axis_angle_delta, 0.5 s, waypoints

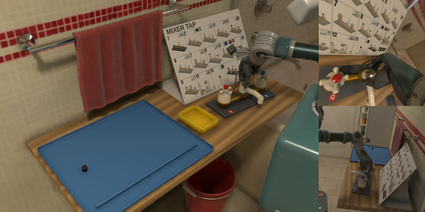R 387 -548 93, 0 -1 -100, 56 -83 1, 36, tips 15 21 125, 24 72 125, 6 72 125, -10 40 66, -21 39 60. Base. Camera 49 486 698, 48 -67 -57, -81 -58 1

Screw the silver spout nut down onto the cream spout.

position: 0.0 0.0 0.0; rotation: 0.74 0.23 0.63 0.4; gripper: 2.3; thumb: 0.0 0.8 0.0; index: 0.0 -0.6 0.0; middle: 0.0 -0.6 0.0; ring: 0.0 0.0 0.0; little: 0.0 0.0 0.0
base: 0.0 0.0 0.0
